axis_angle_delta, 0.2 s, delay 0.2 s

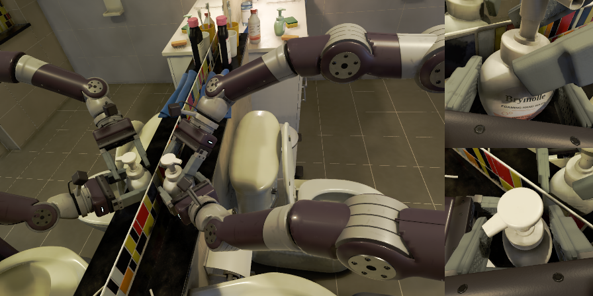R 742 -105 107, 50 63 -60, 79 -62 0, 67. L 744 -105 58, 68 -69 -23, -71 -70 -1, 82. Camera 484 321 616, 21 -69 -69, -98 -17 -13

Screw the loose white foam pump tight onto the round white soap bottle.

right position: 0.1 -0.4 -0.3; rotation: -0.09 -0.07 0.99 2.5; gripper: 3.8
left position: 0.0 0.0 -0.3; rotation: -0.03 0.99 -0.10 0.4; gripper: 5.3
